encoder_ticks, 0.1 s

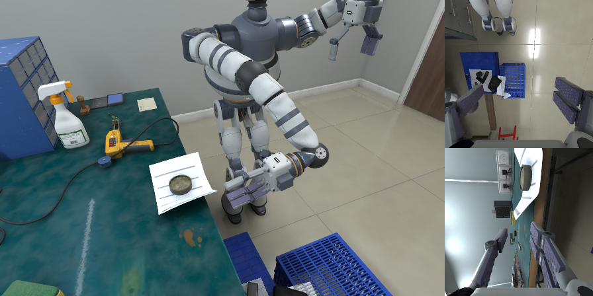R joints 108 -14 12 39 -83 -100 44, 529 -287 47, 2 -98 -17, 0 17 -98, 44. L joints 160 41 71 107 -51 -95 61, 342 167 259, 0 0 -100, 0 100 0, 120. Torso joints 394. Camera 909 -444 480, -76 26 -59, 35 94 -4
3276,1888,2181,2491,1100,905,2546,44,3865,2513,2856,3268,1470,970,2747,120,394

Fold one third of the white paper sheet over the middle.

3443,1972,2280,2737,1114,964,2626,60,3866,2514,2856,3269,1471,971,2749,120,394
